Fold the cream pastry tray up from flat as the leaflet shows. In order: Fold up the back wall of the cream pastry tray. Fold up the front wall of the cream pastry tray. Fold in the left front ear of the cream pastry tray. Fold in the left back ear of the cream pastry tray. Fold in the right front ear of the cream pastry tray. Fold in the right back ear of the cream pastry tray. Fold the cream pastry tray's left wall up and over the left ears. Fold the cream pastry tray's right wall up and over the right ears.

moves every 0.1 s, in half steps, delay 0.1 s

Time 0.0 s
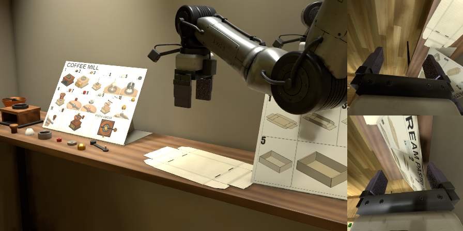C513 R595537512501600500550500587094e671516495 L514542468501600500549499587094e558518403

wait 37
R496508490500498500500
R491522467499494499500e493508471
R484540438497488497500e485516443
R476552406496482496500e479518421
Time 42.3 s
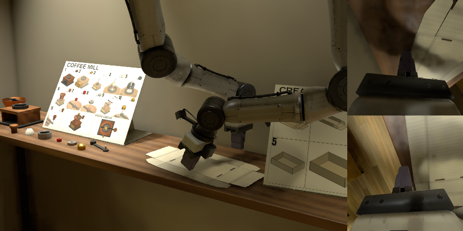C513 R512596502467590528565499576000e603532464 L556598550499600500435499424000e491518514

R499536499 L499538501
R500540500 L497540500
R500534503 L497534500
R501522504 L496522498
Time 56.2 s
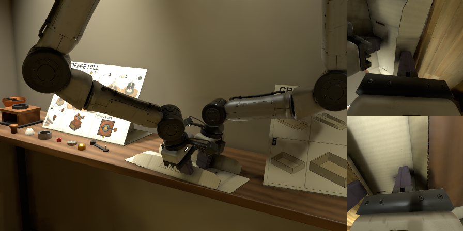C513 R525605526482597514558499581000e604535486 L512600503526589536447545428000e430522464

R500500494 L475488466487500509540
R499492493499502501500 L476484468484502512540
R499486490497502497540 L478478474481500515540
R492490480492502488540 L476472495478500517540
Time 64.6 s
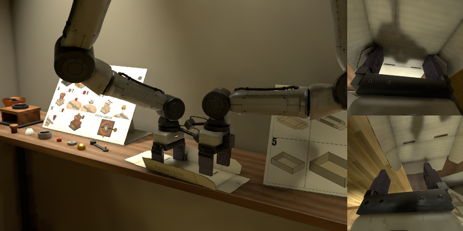C513 R532594489500600500559500581080e610531466 L499606531499600500441499419094e439520494

hold
hold
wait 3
R504500502
hold
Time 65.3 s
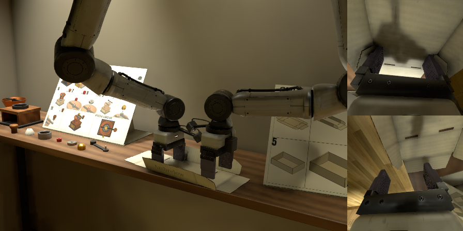C513 R532594489500600500559500581080e610531466 L499606531499600500441499419094e439520494

hold
hold
R504512499
R503524500
R504530502
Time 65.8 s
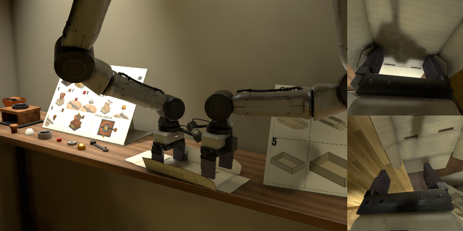C513 R532596489501600500559500581080e609531466 L499606531499600500441499419094e439520494

R505528506
R515520522
R521510538
R523502549
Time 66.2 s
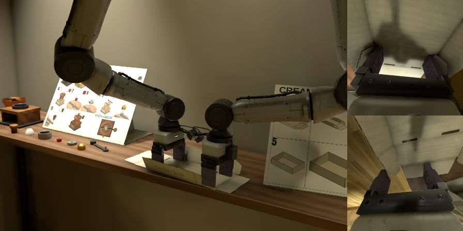C513 R534601492501600500559500581080e610532469 L499606531499600500441499419094e439520494

R518500552
R504500551
R490502545e486508535
R477502537
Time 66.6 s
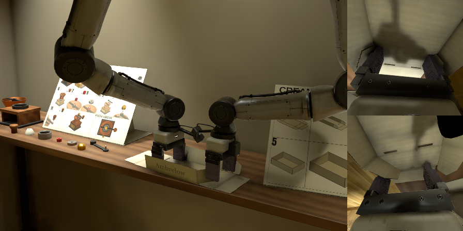C513 R536601502500600500559500581080e610533476 L499606531499600500441499419094e439520494

R473502530
R472502523
R478500520
R494498505
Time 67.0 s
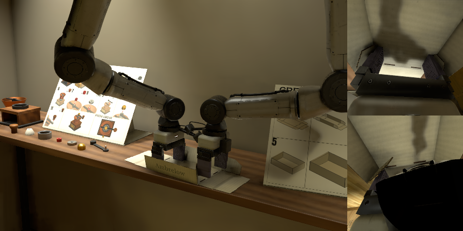C513 R530601509501600500559500581080e604534480 L499606531499600500441499419094e439520494

R513496493
R529492481
R535486476
R541474476
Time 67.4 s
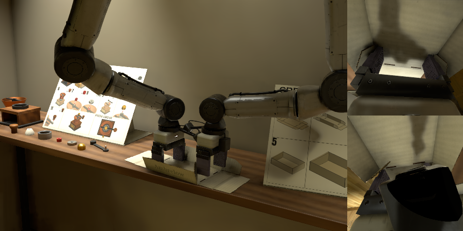C513 R533600507500600500559500581080e608533477 L499606531499600500441499419094e439520494

R546466485
R548470499
R547482516
R545494532
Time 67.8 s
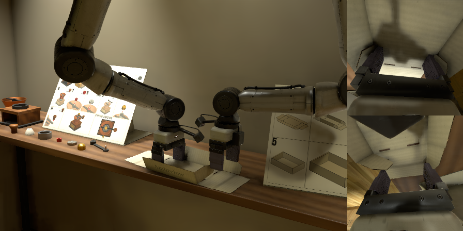C513 R542594505500600500559500581080e618531476 L499606531499600500441499419094e439520494

R541502539
R530516532
R519530518
R506534503
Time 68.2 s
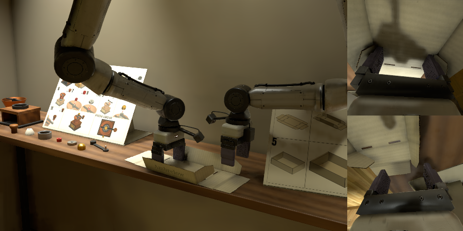C513 R549596512500600500559500581080e622530479 L499606531499600500441499419094e439520494

R495532488
R483520472
R476508462
R471502459
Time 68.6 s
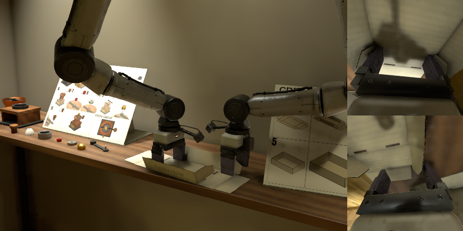C513 R546601509500600500559500581080e618531477 L499606531499600500441499419094e439520494

R466502460501500499494
R468502477
R470502497
R470504517500500500504
